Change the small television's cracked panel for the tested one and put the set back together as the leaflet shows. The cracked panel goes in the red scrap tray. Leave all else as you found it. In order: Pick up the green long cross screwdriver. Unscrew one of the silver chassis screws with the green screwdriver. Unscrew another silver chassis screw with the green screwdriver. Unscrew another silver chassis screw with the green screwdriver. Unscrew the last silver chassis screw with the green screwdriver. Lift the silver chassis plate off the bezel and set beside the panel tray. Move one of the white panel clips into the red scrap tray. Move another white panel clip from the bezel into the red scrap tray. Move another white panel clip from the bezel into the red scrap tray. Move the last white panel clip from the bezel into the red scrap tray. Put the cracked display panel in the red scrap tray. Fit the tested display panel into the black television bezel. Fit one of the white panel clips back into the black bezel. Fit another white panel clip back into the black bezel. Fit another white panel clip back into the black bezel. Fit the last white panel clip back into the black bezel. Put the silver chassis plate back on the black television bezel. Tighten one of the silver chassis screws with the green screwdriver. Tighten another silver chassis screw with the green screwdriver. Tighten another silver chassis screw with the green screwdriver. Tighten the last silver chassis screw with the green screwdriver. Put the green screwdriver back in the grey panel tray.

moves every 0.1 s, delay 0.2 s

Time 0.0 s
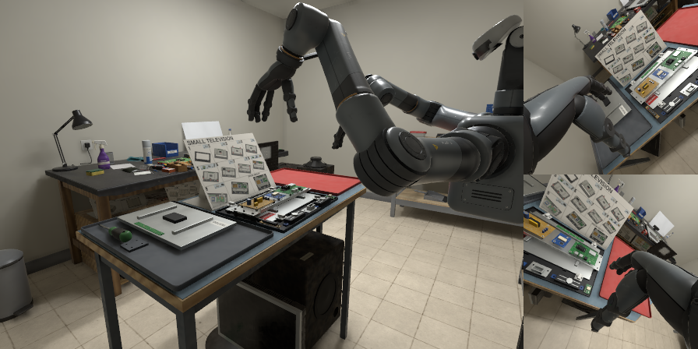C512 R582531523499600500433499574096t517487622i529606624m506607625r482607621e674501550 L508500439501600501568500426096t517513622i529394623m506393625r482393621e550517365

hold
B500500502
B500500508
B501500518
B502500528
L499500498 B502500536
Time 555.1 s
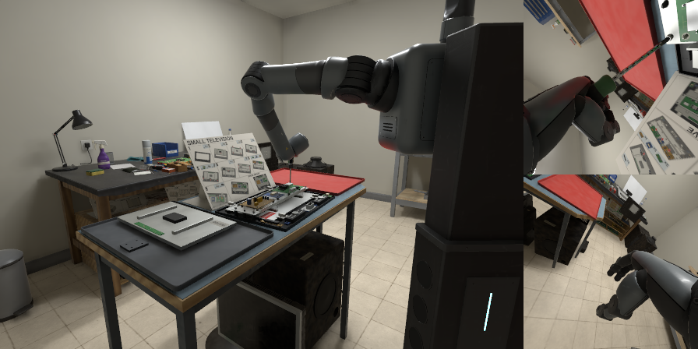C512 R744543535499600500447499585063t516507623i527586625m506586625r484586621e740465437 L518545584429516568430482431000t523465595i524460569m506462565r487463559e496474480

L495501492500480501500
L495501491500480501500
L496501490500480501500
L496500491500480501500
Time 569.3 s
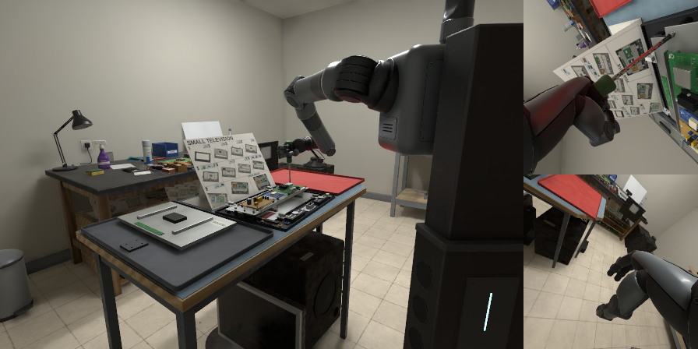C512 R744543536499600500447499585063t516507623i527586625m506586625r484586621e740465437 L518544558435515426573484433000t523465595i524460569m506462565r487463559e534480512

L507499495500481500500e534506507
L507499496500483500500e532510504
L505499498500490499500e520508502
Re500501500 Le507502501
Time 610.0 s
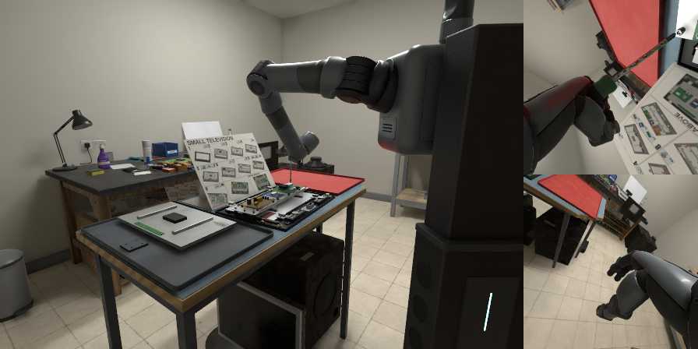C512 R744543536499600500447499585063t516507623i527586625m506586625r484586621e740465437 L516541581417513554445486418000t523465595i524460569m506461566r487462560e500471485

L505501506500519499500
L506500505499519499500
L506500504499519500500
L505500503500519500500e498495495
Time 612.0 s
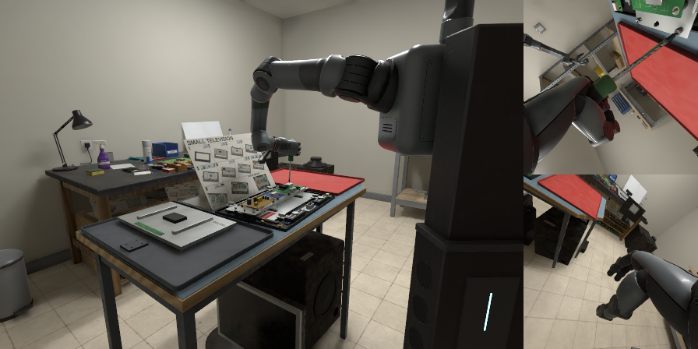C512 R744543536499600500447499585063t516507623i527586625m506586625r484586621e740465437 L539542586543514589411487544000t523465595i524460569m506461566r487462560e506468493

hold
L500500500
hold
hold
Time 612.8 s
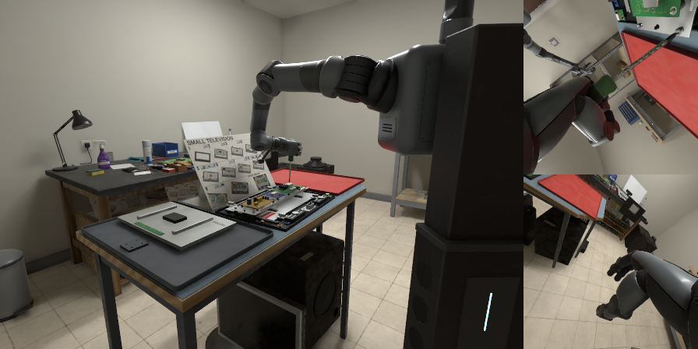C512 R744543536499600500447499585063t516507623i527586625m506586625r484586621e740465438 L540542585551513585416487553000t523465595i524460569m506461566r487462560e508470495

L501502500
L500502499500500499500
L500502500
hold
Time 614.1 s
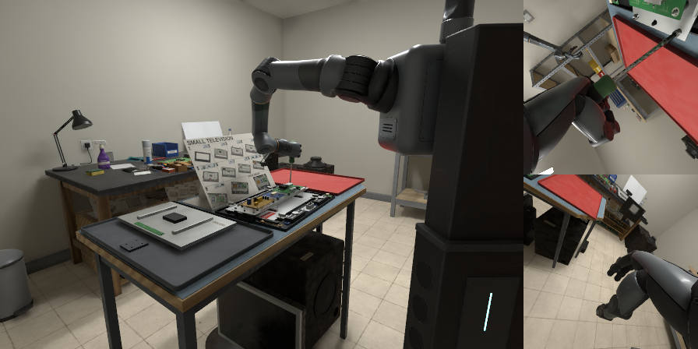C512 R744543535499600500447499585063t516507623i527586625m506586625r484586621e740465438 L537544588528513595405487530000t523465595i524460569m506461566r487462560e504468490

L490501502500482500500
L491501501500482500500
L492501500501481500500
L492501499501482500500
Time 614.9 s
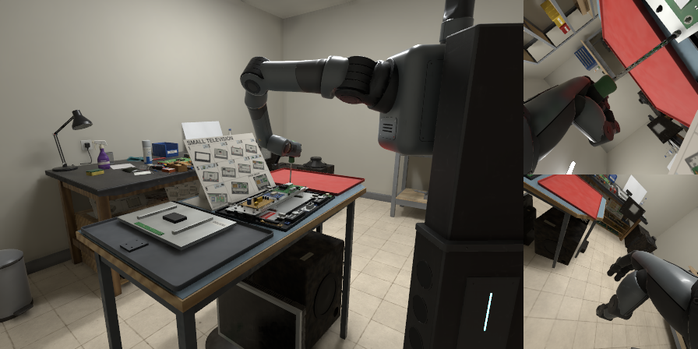C512 R744543535499600500447499585063t516507623i527586625m506586625r484586621e740465438 L527544589473513596404487475000t523465595i524460569m506462566r487462559e495471478

L491501497500482500500
L493501497500489500500
hold
hold
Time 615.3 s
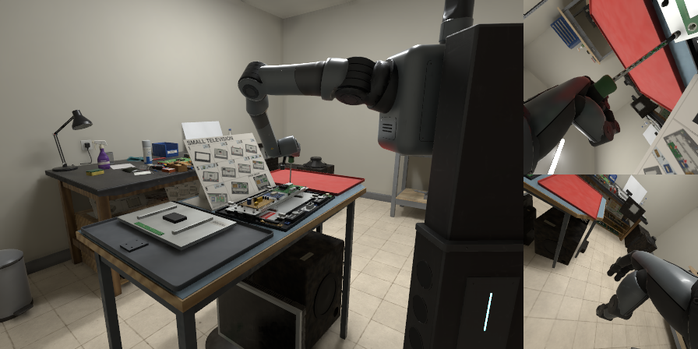C512 R744543536499600500447499585063t516507623i527586625m506586625r484586621e740465438 L523544587449514585414487451000t523465595i524460569m506461566r487462559e494474477

hold
L496500498501492500500e503500505
L493500497501484500500
L493500496500481501500
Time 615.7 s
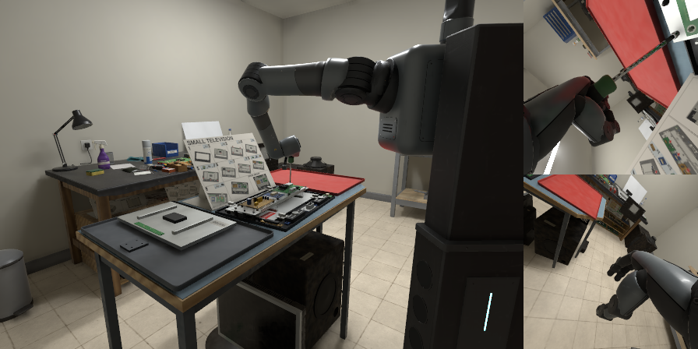C512 R744543536499600500447499585063t516507623i527586625m506586625r484586621e740465437 L522544586446514583416487448000t523465595i524460569m506461566r487462559e494475476

L492500494500481501500
L493500493500481501500
L493500493500481501500
L494501494500481501500
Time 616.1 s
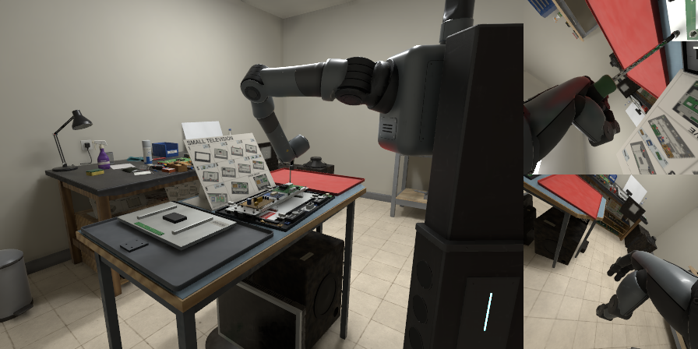C512 R744543536499600500447499585063t516507623i527586625m506586625r484586621e740465437 L518544584427514567431487428000t523465595i524460569m506462566r487462559e496476480

L495501493500481501500
L495501492500481501500e511507516
L494501492500481501500e512507516
L495502492500481501500e512509515
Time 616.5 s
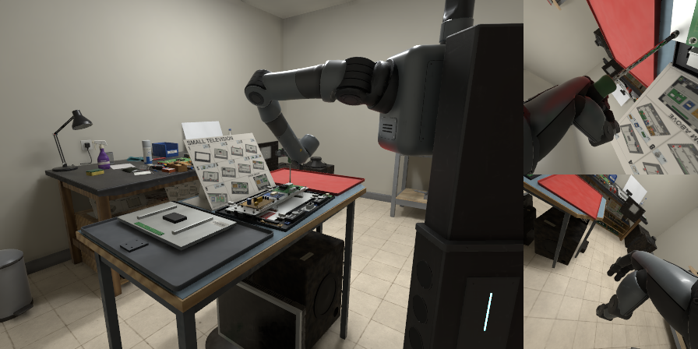C512 R744543536499600500447499585063t516507623i527586625m506586625r484586621e740465437 L515544580412514545454487412000t523465595i524460569m506462566r487462559e499479485

L496502491500481501500e513511515
L497502490500481501500
L498502491500481501500
L498502491500481501500
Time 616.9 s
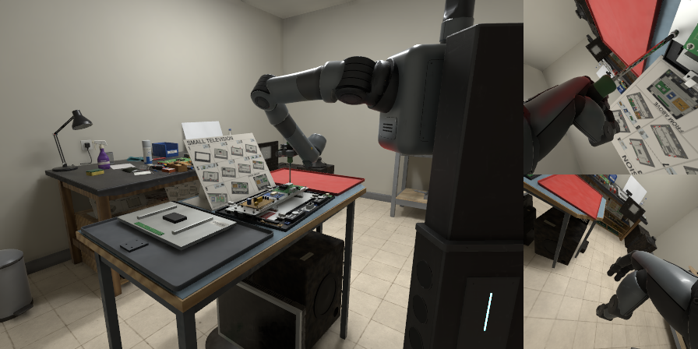C512 R744543535499600500447499585063t516507623i527586625m506586625r484586621e740465438 L513544575403514519480487403000t523465595i524460569m506462566r487462559e504482491

L499502492500482502500
L500502495500489502500
hold
hold
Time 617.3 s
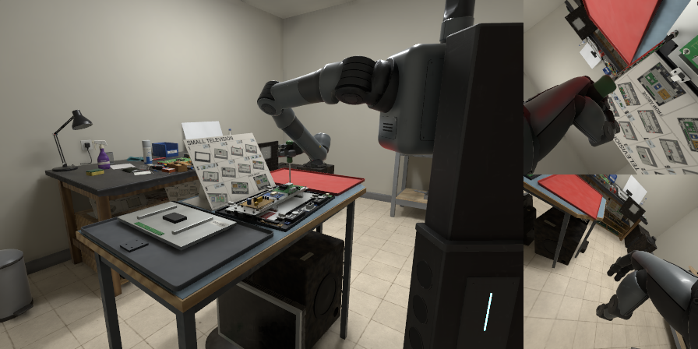C512 R744543535499600500447499585063t516507623i527586625m506586625r484586621e740465438 L512544570401514492507487401000t523465595i524460569m506462566r487462559e509487495

hold
L500502496499492501500
L500501492499484501500
L501501491500481502500e516509512
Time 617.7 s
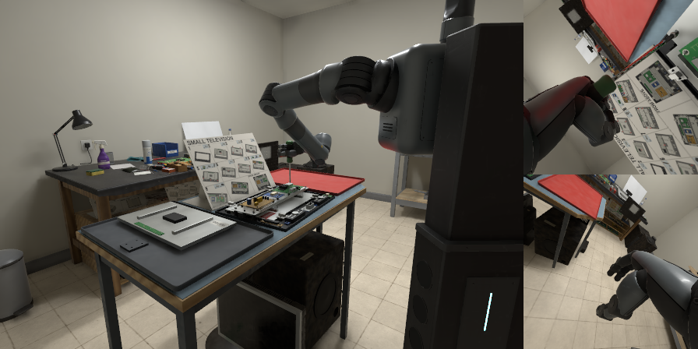C512 R744543535499600500447499585063t516507623i527586625m506586625r484586621e740465438 L512544570402514488510487401000t523465595i524460569m506462566r487462559e510487496

L502501491500481502500
L503502492499482501500e519506513
L504503492499482501500e526486520
L504502492499481501500e531474523
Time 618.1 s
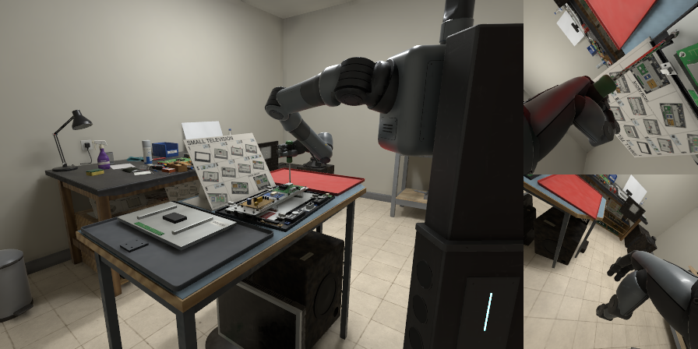C512 R744543535499600500447499585063t516507623i527586625m506586625r484586621e740466437 L513544565408514464535487407000t523465595i524460569m506462566r487462559e515491500

L503502492499481502500e532477520
L504501493499481502500e532484517
L505501493499482501500e531489514
L505501493498482501500e531495512
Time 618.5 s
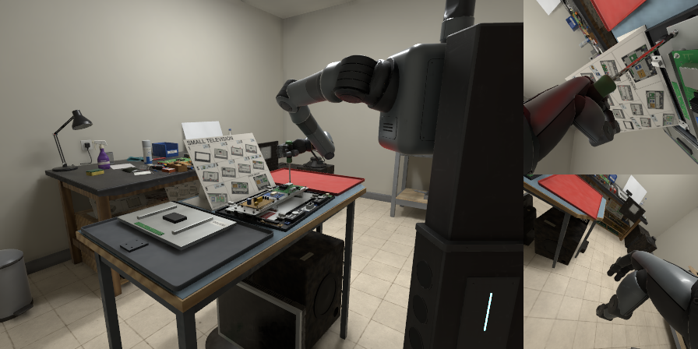C512 R744543535499600500447499585063t516507623i527586625m506586625r484586621e740465438 L515544561421514440559487420000t523465595i524460569m506462566r487462559e526483508

L505500494498481501500e533499511
L507500494499481501500e532503509
L507500494499482501500e531506507
Re501502499 L507500495499482501500e534510505
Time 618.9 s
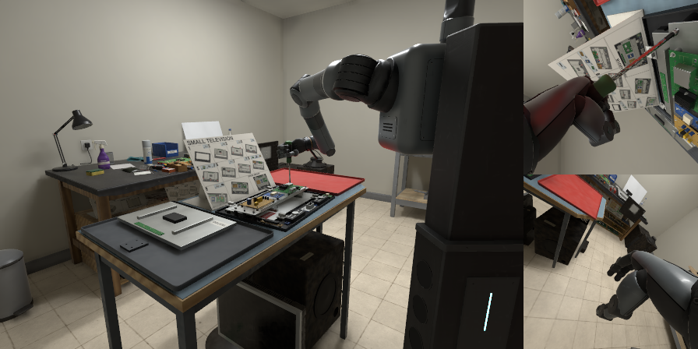C512 R744543535499600500447499585063t516507623i527586625m506586625r484586621e740465438 L518544557442514420579486440000t523465595i524460569m506462566r487462560e539479514

L507500496499483501500e535515503
Re500501500 L506500498499490500500e523512501
hold
L500500500499500501500
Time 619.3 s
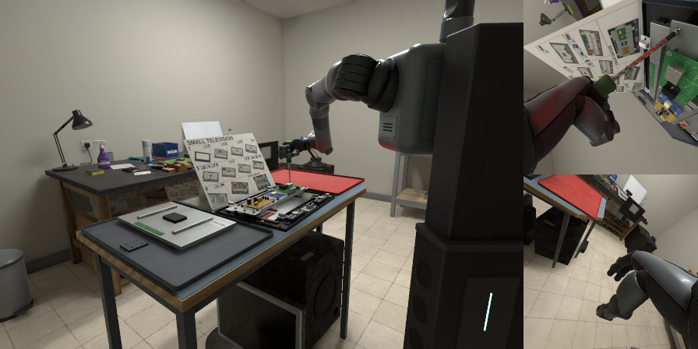C512 R744543536499600500447499585063t516507623i527586625m506586625r484586621e740466437 L522544554465514407592487464000t523465595i524460569m506462566r487462560e553483516

hold
L500499500
L499495501499502500500
L498490501499505500500
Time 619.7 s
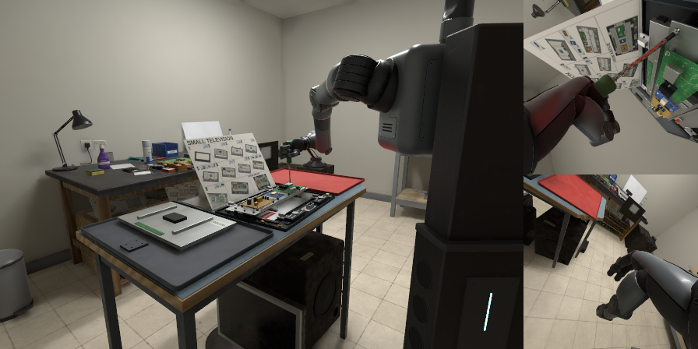C512 R744543535499600500447499585063t516507623i527586625m506586625r484586621e740465437 L523544554468514406593487466000t523465595i524460569m506462566r487462560e555484516

L496491501500511500500
L493494503500516500500e488474499
L492497505500519500500e487476498
L492500507500519500500e490479497
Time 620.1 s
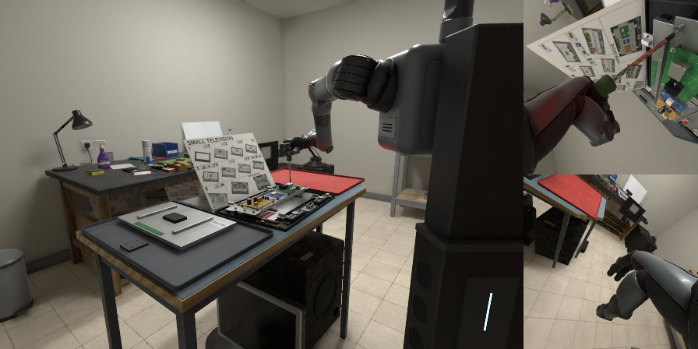C512 R744543536499600500447499585063t516507623i527586625m506586625r484586621e740465437 L522541555460513409590487458000t523465595i524460569m506462566r487462560e553478516

L494500507500519500500e487483497
L495500506500519500500e483485496
L496499507501519500500e481488495
L496501507501519500500e482490494
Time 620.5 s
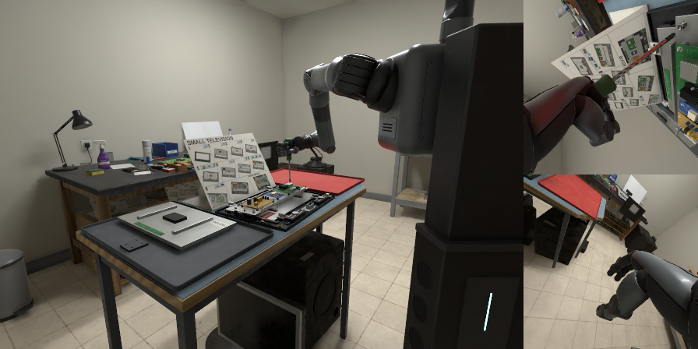C512 R744543536499600500447499585063t516507623i527586625m506586625r484586621e740465437 L518541558436512424575486435000t523465595i524460569m506462566r487462560e548469515

L495502508500519499500e480493493
L495500509500518499500e476496492
L496500509500518500500e473499491
L497500508500519500500e473501490
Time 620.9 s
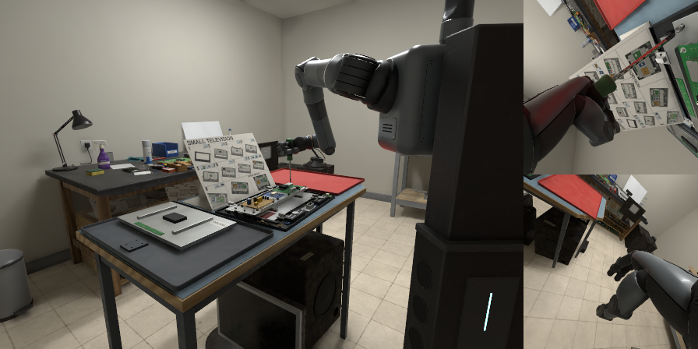C512 R744543536499600500447499585063t516507623i527586625m506586625r484586621e740466437 L515541562417513446552487416000t523465595i524460569m506462566r487462560e540464513

L498500508500519500500e473502489
L499499508500519500500e472504487
L499499509500519500500e473504486
L499500509500519500500e474506485
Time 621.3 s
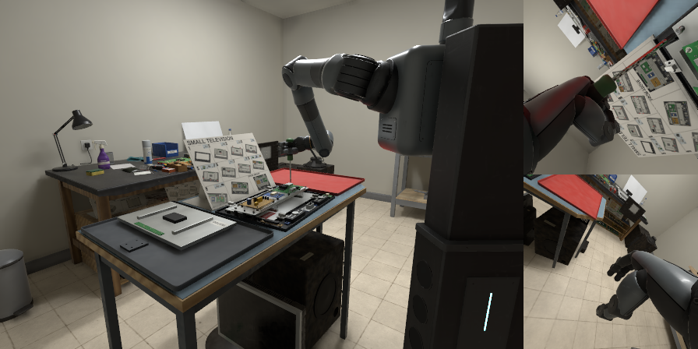C512 R744543536499600500447499585063t516507623i527586625m506586625r484586621e740465437 L513541567405513471527486405000t523465595i524460569m506462566r487462560e528465508

L499500509500519500500e474506484
L500500508500519500500e475507483
L500500508500519500500e475508481
L500501509500519500500e476509480
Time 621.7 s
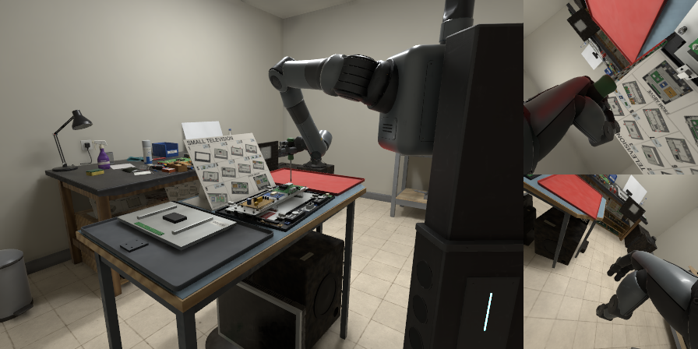C512 R744543536499600500447499585063t516507623i527586625m506586625r484586621e740465438 L513541572401513500498487401000t523465595i524460569m506462566r487462560e517467502

L501500509500519500500e477508479
L502500508500519500500e481505480
L503500507500519500500e482504480
L504500507500519500500e484502481
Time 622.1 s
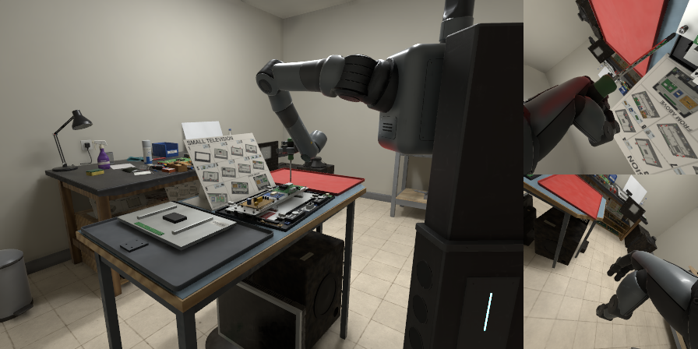C512 R744543536499600500447499585063t516507623i527586625m506586625r484586621e740465438 L514541577405513528470487405000t523465595i524460569m506462566r487462560e507470494

L504500507500519500500
L504501507500519500500
L505501506500519500500
L506502504500519500500
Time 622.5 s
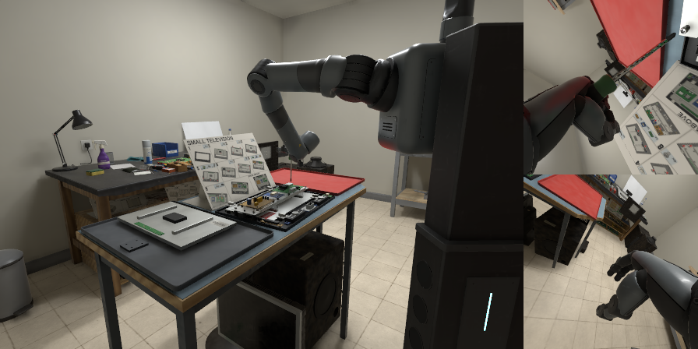C512 R744543536499600500447499585063t516507623i527586625m506586625r484586621e740465438 L517540582417513554445487418000t523465595i524460569m506462566r487462560e500470486

L506501503500519500500
L506500504499519499500
L506500505499519499500
L507501505500519500500e499495496
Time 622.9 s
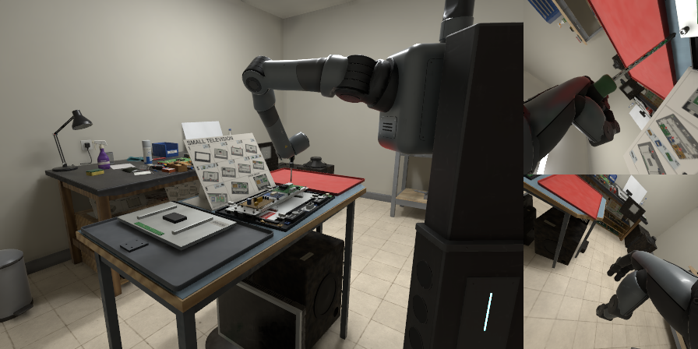C512 R744543536499600500447499585063t516507623i527586625m506586625r484586621e740465438 L521541585435512575424487436000t523465595i524460569m506462566r487462560e497469481

L507502504500519500500e501495500
L507500504499519500500
L506500503499519500500
L506500502499519500500
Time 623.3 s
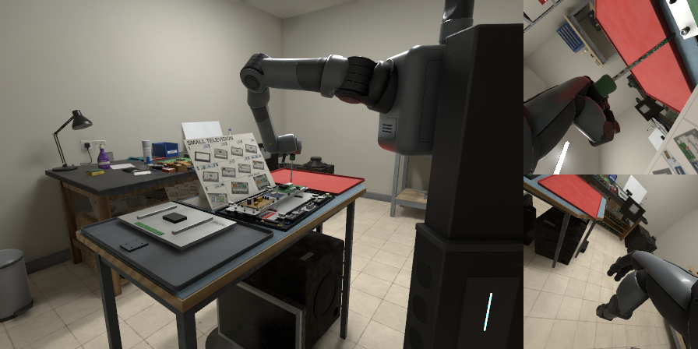C512 R744543536499600500447499585063t516507623i527586625m506586625r484586621e740466437 L526541587459512591409487461000t523465595i524460569m506462566r487462560e496468478

L507500502499519499500
L508501501499519499500
L509500499499519500500e507498510
L509500498499519501500
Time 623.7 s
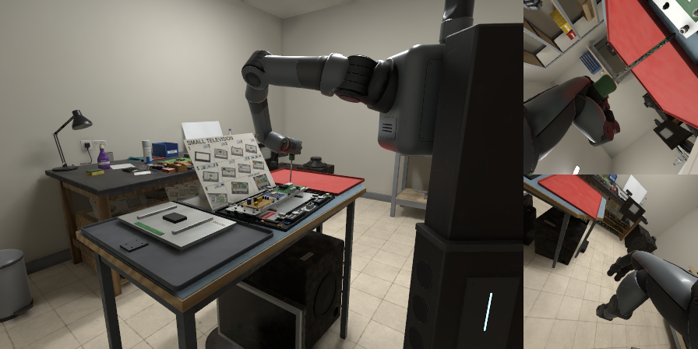C512 R744543536499600500447499585063t516507623i527586625m506586625r484586621e740465437 L530541588487512598402487488000t523465595i524460569m506462566r487462560e498465481

L508499498500519500500
L508499498500519500500
L509501498499519500500
L509501498500519500500
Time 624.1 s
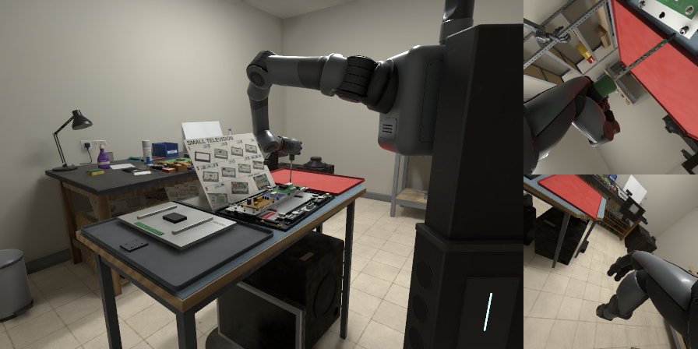C512 R744543536499600500447499585063t516507623i527586625m506586625r484586621e740466437 L535541587516513598402487517000t523465595i524460569m506462566r487462560e501465486

L508501496500518500500
L507501496500517500500
L504501497500511500500
L502500499
